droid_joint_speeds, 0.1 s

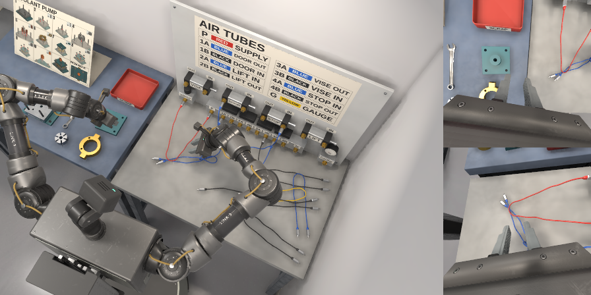R joints 106 31 -111 95 -41 31 -112, 552 -93 132, -9 60 -79, 99 15 0, 28. L joints 128 40 -110 127 -71 6 -15, 495 239 201, 34 -7 -94, -20 -98 0, 28. Torso joints 656. Base. Camera -132 -440 1692, 42 14 -90, 40 -92 5

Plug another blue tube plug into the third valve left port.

[-0.14, -0.59, -0.24, -0.48, 0.07, 0.54, -0.89, 0.74, 0.00, -0.01, 0.00, 0.00, 0.00, 0.00, 0.01, 0.75, -0.001, 0.000, 0.000, 0.00]
